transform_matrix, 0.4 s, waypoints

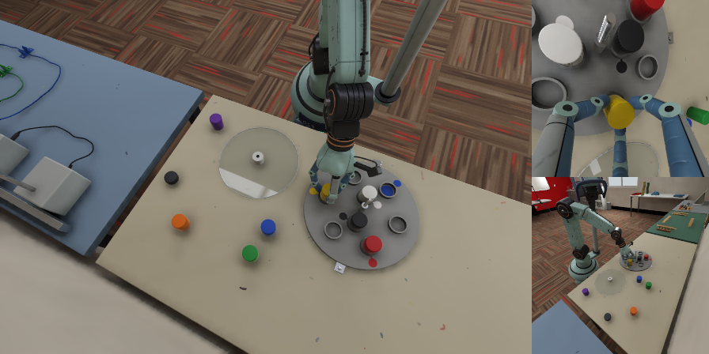R 409 188 52, 37 16 -92, 76 -62 20, 34, tips 0 -25 146, 19 11 145, -24 13 147. Base. Camera 692 204 703, -34 -25 -91, -49 87 -6
matrix: 0.534 0.760 0.371 0.409 0.771 -0.618 0.155 0.188 0.347 0.203 -0.916 0.052; gripper: 0.034; thumb: 0.000 -0.025 0.146; index: 0.019 0.011 0.145; middle: -0.024 0.013 0.147
base: 0.000 0.000 0.000

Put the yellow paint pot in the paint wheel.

matrix: 0.534 0.760 0.371 0.409 0.771 -0.618 0.155 0.189 0.347 0.203 -0.916 0.042; gripper: 0.019; thumb: -0.001 -0.013 0.142; index: 0.012 0.005 0.142; middle: -0.010 0.001 0.140
